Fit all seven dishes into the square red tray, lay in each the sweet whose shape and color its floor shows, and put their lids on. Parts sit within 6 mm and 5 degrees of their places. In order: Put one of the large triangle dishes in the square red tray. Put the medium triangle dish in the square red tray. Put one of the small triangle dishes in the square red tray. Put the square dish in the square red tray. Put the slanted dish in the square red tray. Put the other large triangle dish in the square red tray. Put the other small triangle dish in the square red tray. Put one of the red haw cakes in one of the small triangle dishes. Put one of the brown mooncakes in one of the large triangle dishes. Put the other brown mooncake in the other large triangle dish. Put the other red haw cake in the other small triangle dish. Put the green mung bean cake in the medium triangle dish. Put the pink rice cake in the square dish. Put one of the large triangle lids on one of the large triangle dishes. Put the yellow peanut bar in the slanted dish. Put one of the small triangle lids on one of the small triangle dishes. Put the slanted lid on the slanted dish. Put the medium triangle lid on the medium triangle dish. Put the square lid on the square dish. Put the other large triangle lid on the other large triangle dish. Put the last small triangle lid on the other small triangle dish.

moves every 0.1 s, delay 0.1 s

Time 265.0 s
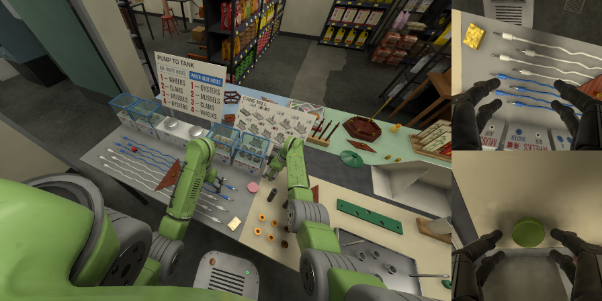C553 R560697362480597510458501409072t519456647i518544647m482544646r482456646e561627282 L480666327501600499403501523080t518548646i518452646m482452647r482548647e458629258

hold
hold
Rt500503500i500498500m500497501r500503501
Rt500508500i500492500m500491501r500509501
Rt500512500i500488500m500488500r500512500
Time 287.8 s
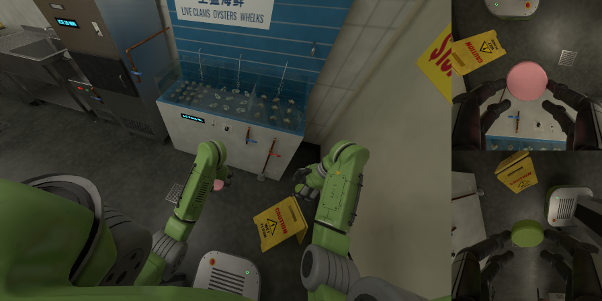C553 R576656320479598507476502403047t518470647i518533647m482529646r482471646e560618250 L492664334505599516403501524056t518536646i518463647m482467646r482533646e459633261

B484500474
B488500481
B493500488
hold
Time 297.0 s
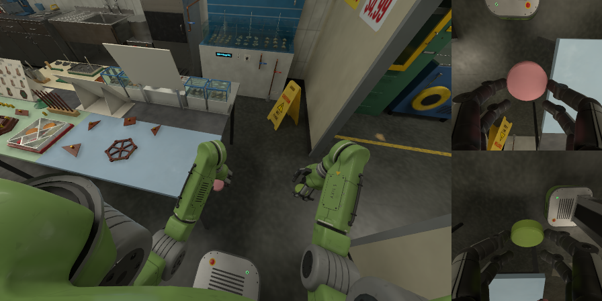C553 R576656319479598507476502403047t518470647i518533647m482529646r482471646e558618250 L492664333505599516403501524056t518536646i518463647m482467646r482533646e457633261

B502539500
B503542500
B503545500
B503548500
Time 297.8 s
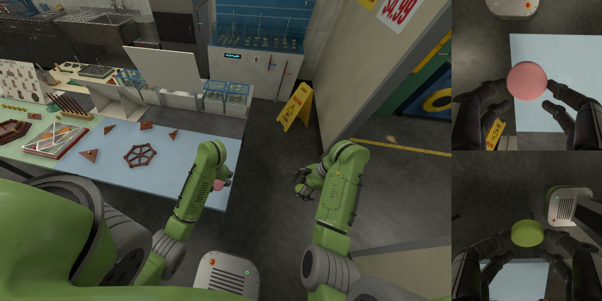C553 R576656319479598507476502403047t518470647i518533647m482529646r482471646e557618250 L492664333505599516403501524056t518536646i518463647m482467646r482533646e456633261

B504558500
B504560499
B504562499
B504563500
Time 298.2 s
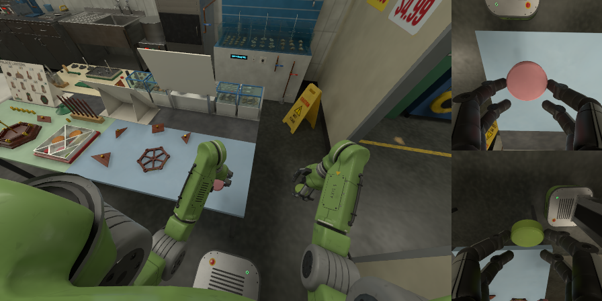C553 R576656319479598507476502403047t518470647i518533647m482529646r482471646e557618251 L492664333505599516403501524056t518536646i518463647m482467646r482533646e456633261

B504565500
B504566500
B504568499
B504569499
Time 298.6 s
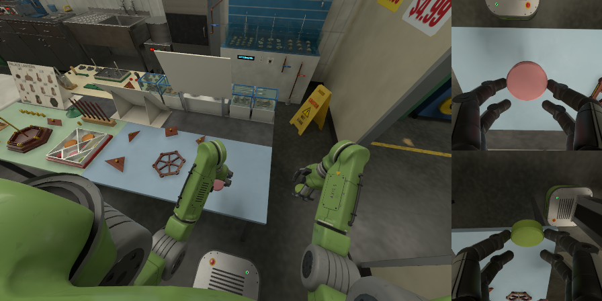C553 R576656319479598507476502403047t518470647i518533647m482529646r482471646e556618251 L492664333505599516403501524056t518536646i518463647m482467646r482533646e455633261

B504570499
B505570500
B505571500
B504572500
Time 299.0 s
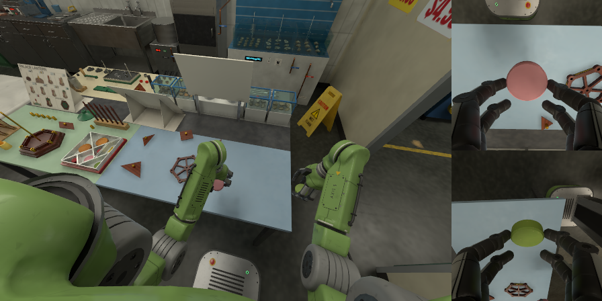C553 R576656319479598507476502403047t518470647i518533647m482529646r482471646e557618251 L492664333506599516403502524056t518536646i518463647m482467646r482533646e456633262

B504573499
B505573499
B505574500
B504574500
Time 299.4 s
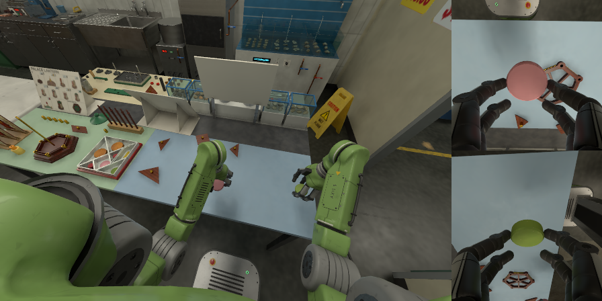C553 R576656319479598507476502403047t518470647i518533647m482529646r482471646e556618251 L492664333505599516403501524056t518536646i518463647m482467646r482533646e455633262

B504574499
B505574499
B505574500
B505573500
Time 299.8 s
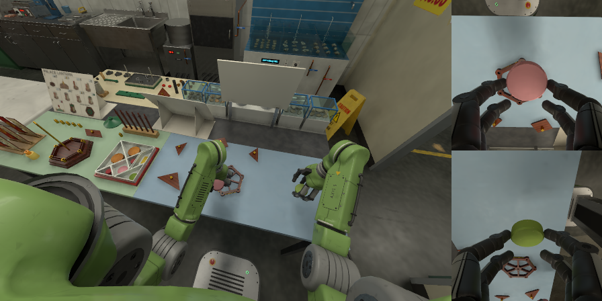C553 R576656319479598507476502403047t518470647i518533647m482529646r482471646e557618251 L492664333506599516403502524056t518536646i518463647m482467646r482533646e455633262

B504573499
B504572499
B504571500
B505570500
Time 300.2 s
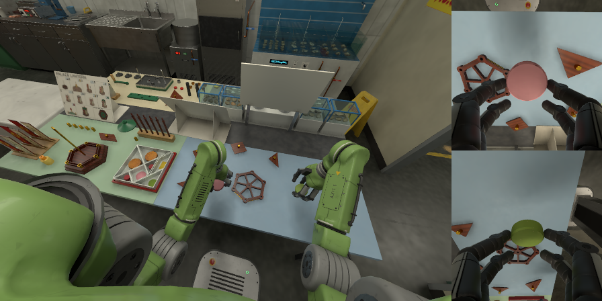C553 R576656319479598507476502403047t518470647i518533647m482529646r482471646e557618250 L492664333506599516403502524056t518536646i518463647m482467646r482533646e455633261

B505569500
B504569499
B504567499
B504566499
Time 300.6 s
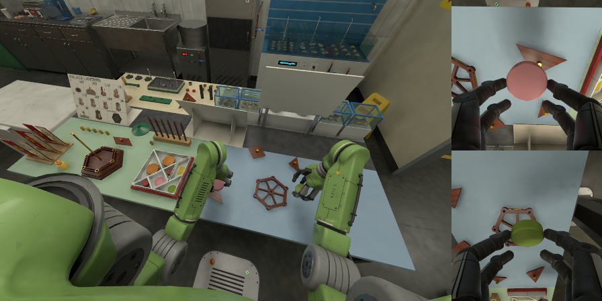C553 R576656319479598507476502403047t518470647i518533647m482529646r482471646e560618249 L492664333505599516403502524056t518536646i518463647m482467646r482533646e459633260

B504565500
B504562500
B504561500
B504559499
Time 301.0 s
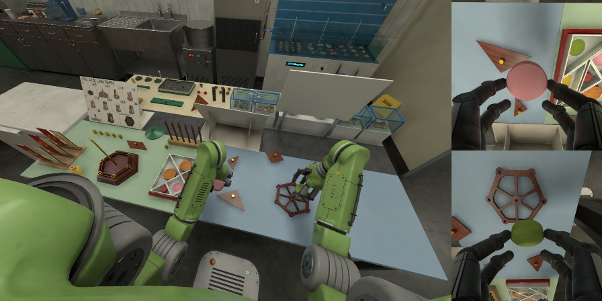C553 R576656319480598507476502403047t518470647i518533647m482529646r482471646e558618250 L492664333506599516403502524056t518536646i518463647m482467646r482533646e457633261

B503557499
B503555500
B503553500
B503551500
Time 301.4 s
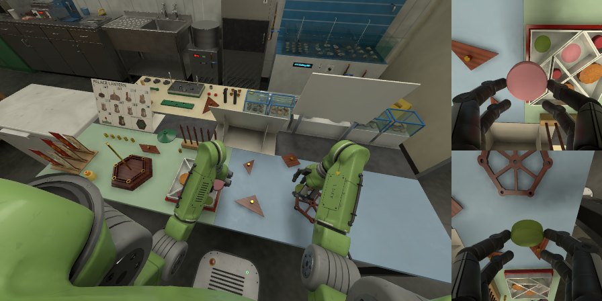C553 R576656319479598507476502403047t518470647i518533647m482529646r482471646e558618250 L492664333506599516403502524056t518536646i518463647m482467646r482533646e457633261

B503549500
B503546500
B503544499
B503541499
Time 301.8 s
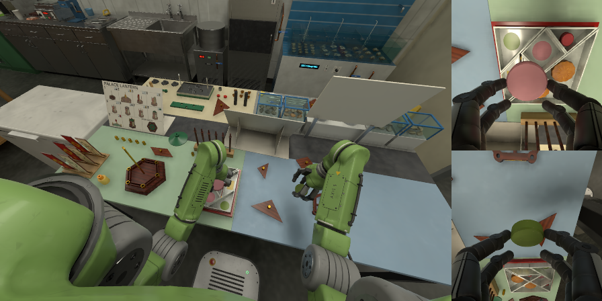C553 R576656319480598507476502403047t518470647i518533647m482529646r482471646e558618250 L492664333506599516403502524056t518536646i518463647m482467646r482533646e457633261

B502539500
B502536500
B502533500
B502530500
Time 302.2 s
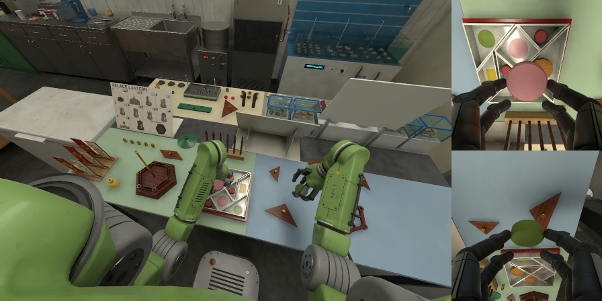C553 R576656319480598507476502403047t518470647i518533647m482529646r482471646e559618250 L492664333506599516403502524056t518536646i518463647m482467646r482533646e458633261

B502527500
B502524499
B501521500
B501518500
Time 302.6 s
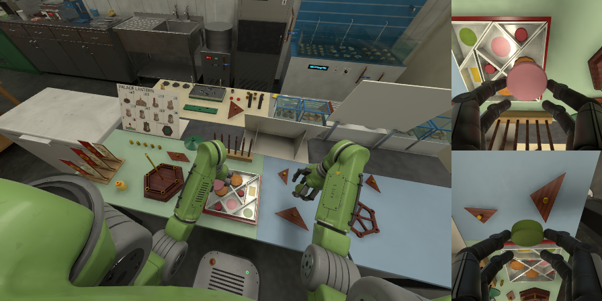C553 R576656319480598507476502403047t518470647i518533647m482529646r482471646e561618249 L492664333506599516403502524056t518536646i518463647m482467646r482533646e460633260

B501515500
B501513500
B500510500
B500506500
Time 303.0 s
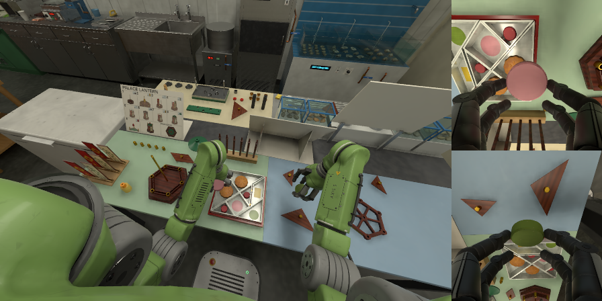C553 R576656319480598507476502403047t518470647i518533647m482529646r482471646e560618249 L492664333506599516403502524056t518536646i518463647m482467646r482533646e459633260

hold
hold
hold
hold
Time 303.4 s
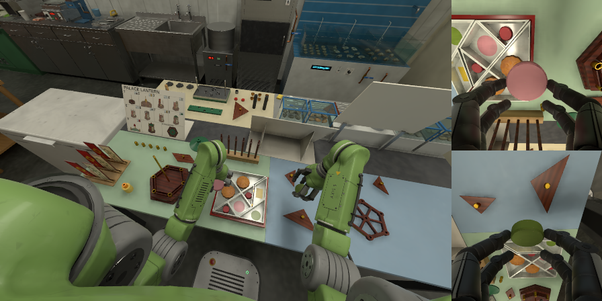C553 R576656319479598507476502403047t518470647i518533647m482529646r482471646e560618249 L492664333506599516403502524056t518536646i518463647m482467646r482533646e459633260

hold
hold
R494501497500500501500
R488504495501500502500
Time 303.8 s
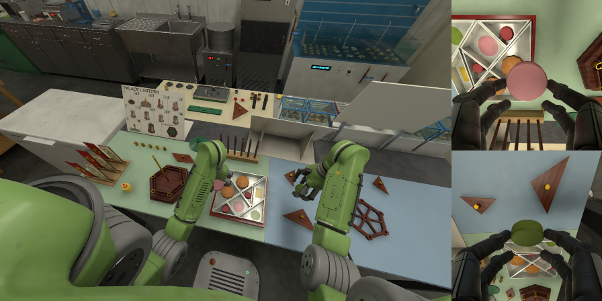C553 R576656319479598507476502403047t518470647i518533647m482529646r482471646e560618249 L492664333505599516403501524056t518536646i518463647m482467646r482533646e459633260

R480508492501500504500
R473511489501499505500
R467515486501499507500
R463517485502499508500
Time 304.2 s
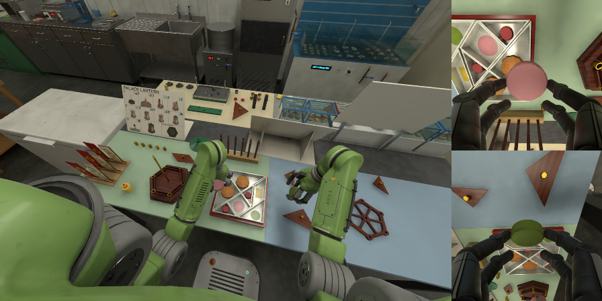C553 R567660316474596508477502403047t518470647i518533647m482529646r482471646e556623243 L492664333505599516403501524056t518536646i518463647m482467646r482533646e459633260

R460518484502499509500
R460518484502499508500
R460518485501500508500
R461518485501500509500
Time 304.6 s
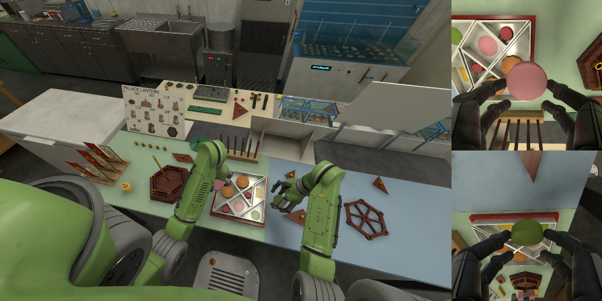C553 R550668310463592510478502403047t518470647i518533647m482529646r482471646e553631233 L492664333505599516403502524056t518536646i518463647m482467646r482533646e459633261

R464518486502499509500
R469518488502499508500
R479518492t500501500
R488519495501500502500
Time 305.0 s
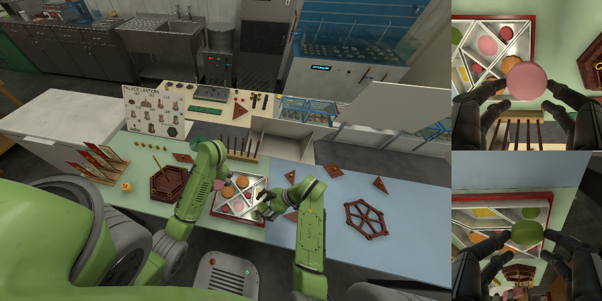C553 R536675305453588511478501402047t518470647i518533647m482529646r482471646e551636225 L492664333505599516403502524056t518536646i518463647m482467646r482533646e459633261

R495519498i500498500
R498517499
R500513499
R500508499
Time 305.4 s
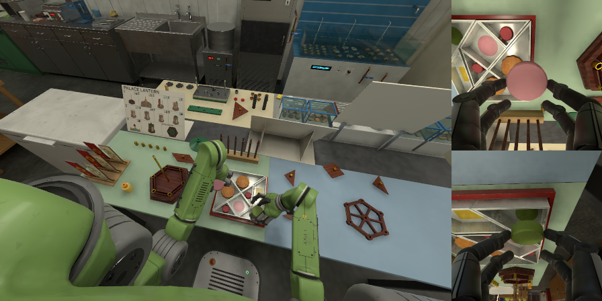C553 R534683304452587512478501402047t518470647i518533647m482529646r482471646e551639224 L492664333506599516403502524056t518536646i518463647m482467646r482533646e459633261

R500504499i500499500
hold
hold
hold
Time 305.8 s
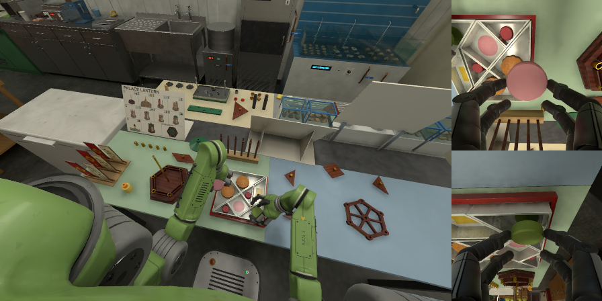C553 R534685304452587512478501402047t518470647i518533647m482529646r482471646e551640224 L492664333506599516403502524056t518536646i518463647m482467646r482533646e459633261

R499501500
R498503500
hold
hold
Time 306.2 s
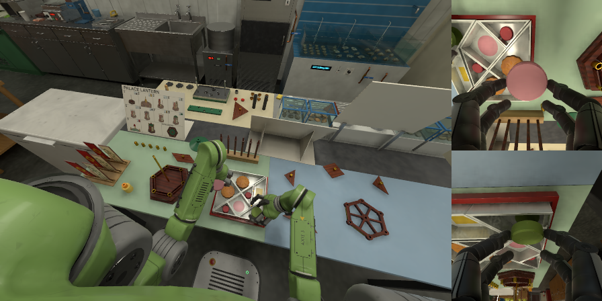C553 R533685304452587512478501402047t518470647i518533647m482529646r482471646e551642224 L492664333505599516403502524056t518536646i518463647m482467646r482533646e459633261

hold
Ri500499500
Rt500499500i500499500
Ri500501500m500501500r500499500
Rt500498500i500502500m500502500r500498500
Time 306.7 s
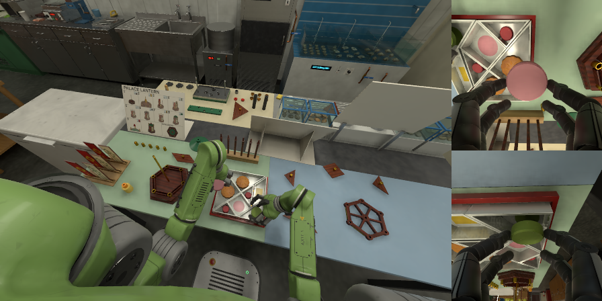C553 R533685304452587512478501402047t518470647i518533647m482529646r482471646e551642224 L492664333506599516403502524056t518536646i518463647m482467646r482533646e459633261

Rt500497500i500503500m500503500r500497500
Rt500497500i500504500m500504500r500496500
Rt500497500i500505500
Ri500505500
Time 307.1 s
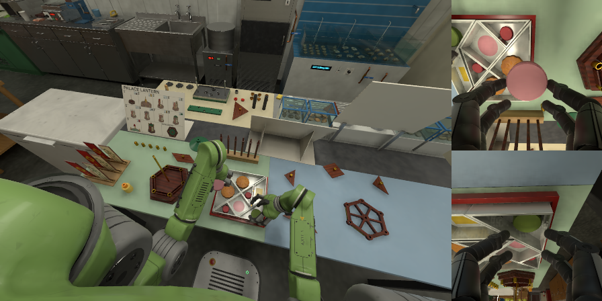C553 R533685304452587512478501402053t518467647i518535647m482532646r482468646e551642224 L492664333505599516403502524056t518536646i518463647m482467646r482533646e459633261

Rt500498500m500502500r500498500
Rt500499500i500499500m500502500
Ri500496500
hold
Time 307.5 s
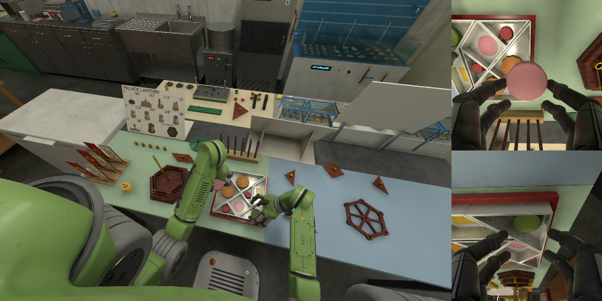C553 R533686304452587512478501402057t518465647i518538647m482534646r482466646e551642224 L492664333506599516403502524056t518536646i518463647m482467646r482533646e459633261

hold
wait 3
R500496500 L502500498
R500491500 L504502497499500500500
R500483499 L508504495498500501500
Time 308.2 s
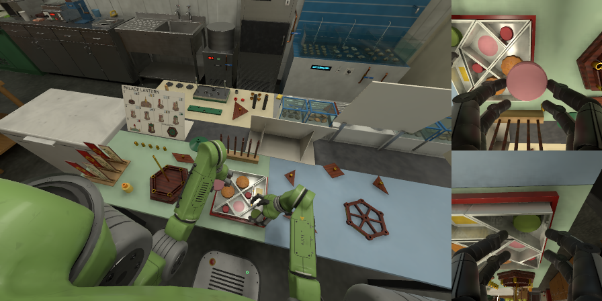C553 R533685305452587512478501402054t518465647i518535647m482535646r482465646e551641224 L492664333506599516403502524056t518536646i518463647m482467646r482533646e459634261

R501478499 L511506493497500501500
R507476500499501500500e501504508 L514507491497500501500e502499502
R512478500498503499500 L515508491496499500500e504500504
R512485500497508498500 L516508491496499500500
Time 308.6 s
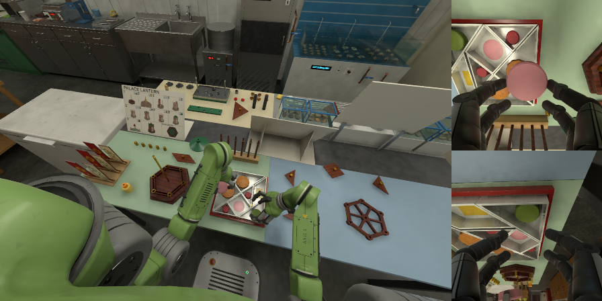C553 R535675305453587512477501403054t518465647i518535647m482535646r482465646e551641227 L497666330504599512403501524056t518536646i518463647m482467646r482533646e461633262

R509492500496513496500 L517508491496500501500
R508497500495516495500 L517508490496500501500
R509496500494516495500 L516508491496500500500
R512496501494516495500 L516508491496499500500
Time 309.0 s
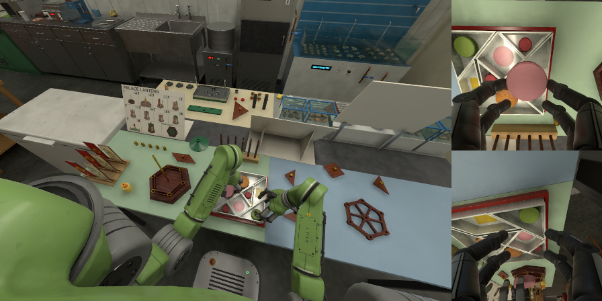C553 R539672305460591515459497409054t518465647i518535647m482535646r482465646e551640226 L504670327502600506403501523056t518536646i518463647m482467646r482533646e463633264

R514495502495516495500 L516509491496499501500
R515495501495516495500 L517508491496500501500
R515495501495516495500 L516508491496500501500
R515495501495516495500 L513509492496500500500
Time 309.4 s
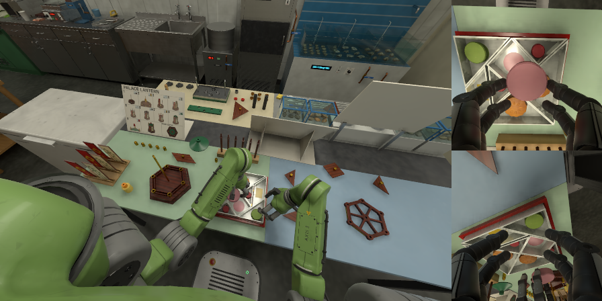C553 R545670307470594516438494422054t518465647i518535647m482535646r482465646e551640228 L511674323501600500402501522056t518536646i518463647m482467646r482533646e466634267

R515494501495516495500 L511509493496500500500
R515494501494516495500 L508509495
R515495501494516495500 L506508496
R515495501495516495500 L503508497
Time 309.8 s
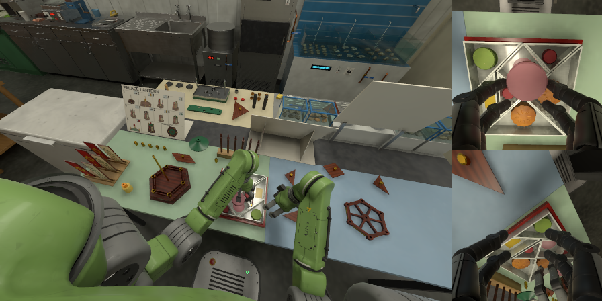C553 R552668308480597514421493439054t518465647i518535647m482535646r482465646e552638231 L516678321500600496402501522056t518536646i518463647m482467646r482533646e468635268

R515495501495516495500 L502508498
R515495501495516495500e502489508 L501509498
R515495501495516495500 L500509499
R515495501494516495500 L500510499
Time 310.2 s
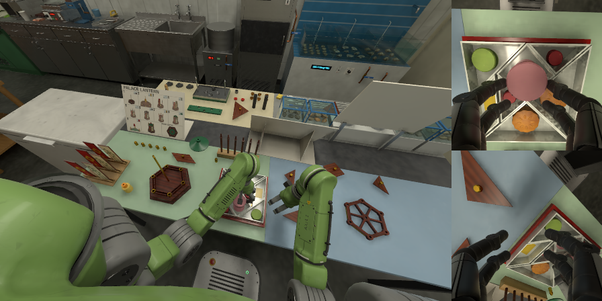C553 R559668309490599510409495460054t518465647i518535647m482535646r482465646e553635234 L517683320500600496402501522056t518536646i518463647m482467646r482533646e468637268

R515496501494516495500 L499511499
R514495502495515495500 L500508499
R512496501496513496500 L499507500
R508497500497509497500 L499505499
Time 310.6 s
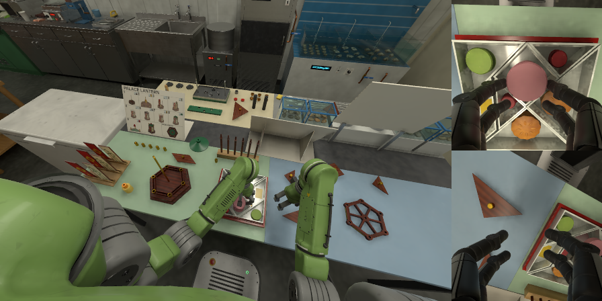C553 R566666311498600504402499481054t518465647i518535647m482535646r482465646e554632238 L517687320500600496402501522056t518536646i518463647m482467646r482533646e468639267

R505498499498506498500 L499503499
R502498499
hold
hold
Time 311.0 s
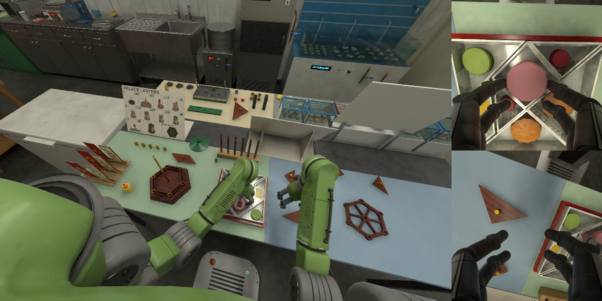C553 R568666311501600501401501489054t518465647i518535647m482535646r482465646e554631239 L517689320500600496402501522056t518536646i518463647m482467646r482533646e467639267

L500502499
L500505499
L500504498
hold
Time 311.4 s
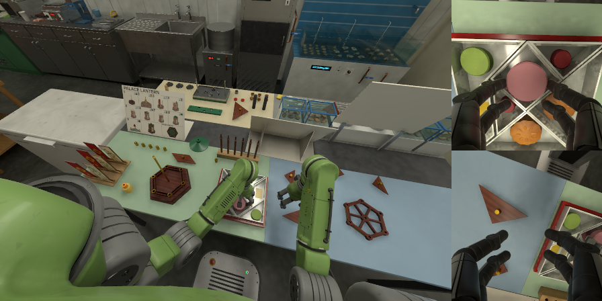C553 R568666311501600501401501489054t518465647i518535647m482535646r482465646e554631239 L517690320500600496402501522056t518536646i518463647m482467646r482533646e467639267

L500499499
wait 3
Lt500499500i500501500
Lt500501500i500501500
Li500499500m500499500r500501500
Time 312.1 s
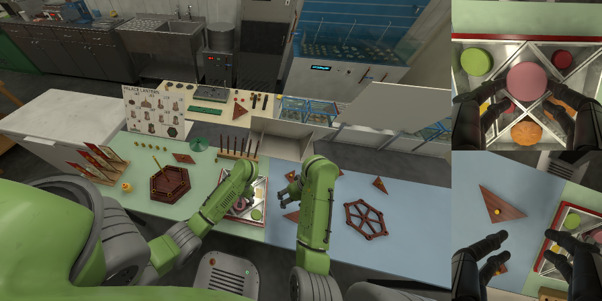C553 R568666311501600501401501489054t518465647i518535647m482535646r482465646e554631239 L517690320500600496402501522057t518536647i518463647m482467646r482533646e467639267

Lt500502500i500498500m500498500r500502500
Lt500502500i500497500m500497500r500503500
Lt500503500m500494500r500505500
Lt500502500
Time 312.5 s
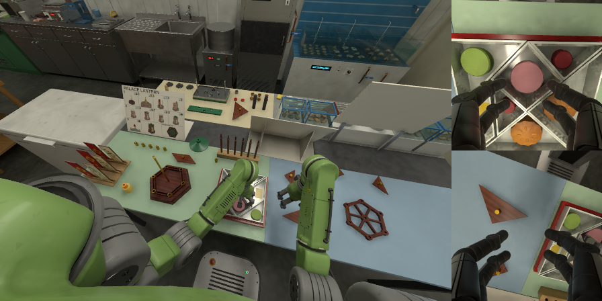C553 R568666311501600501401501489054t518465647i518535647m482535646r482465646e554631239 L517690320500600496402501522061t518538647i518461647m482464646r482536646e467639267

hold
Lr500502501
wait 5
L499496499
L499491500
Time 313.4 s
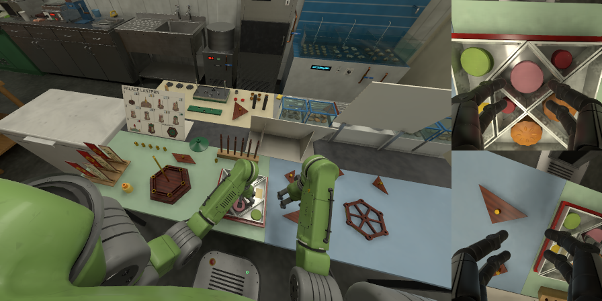C553 R568666311501600501401501489054t518465647i518535647m482535646r482465646e554631239 L517690320500600496402501522063t518539647i518461647m482461646r482539647e467639267

L500484500
L499479499
L494476500
L487475502m500500501
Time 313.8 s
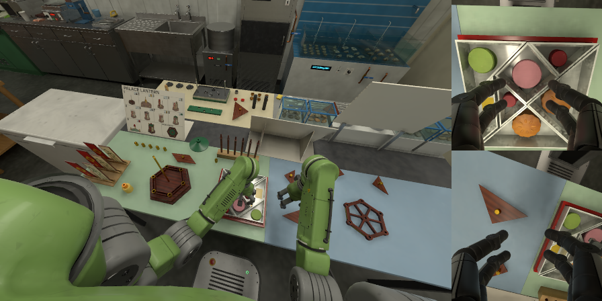C553 R568666311501600501401501489054t518465647i518535647m482535646r482465646e554631239 L517683320501600496402502522063t518539647i518461647m482461646r482539647e468637267

L477477504
L469481506501500500500
L464485506
L462487506501501501500
